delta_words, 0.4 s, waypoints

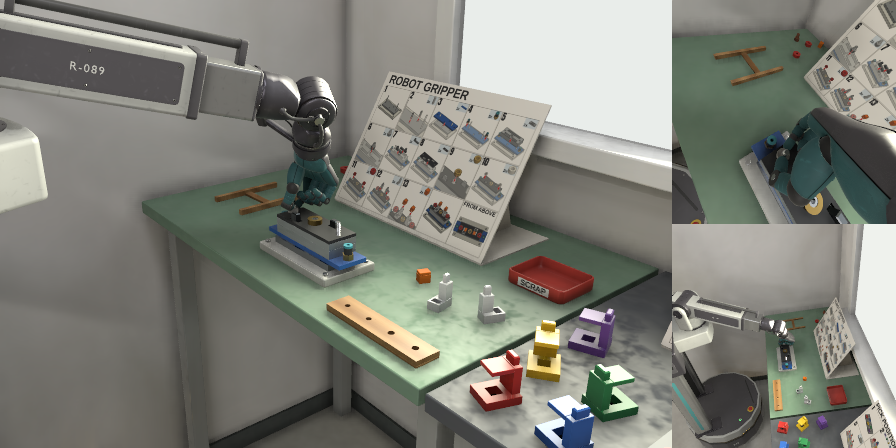R -77 458 1178, -34 92 -17, 36 30 88, 0, tips 18 34 104, 18 61 105, 7 33 78, -9 30 70, -18 31 62. Base. Camera 529, 0 38 93, 100 0 0

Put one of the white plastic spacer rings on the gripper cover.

R right 0 open 4t500495500i499504500m500500499r501500500l500500501 B500500500
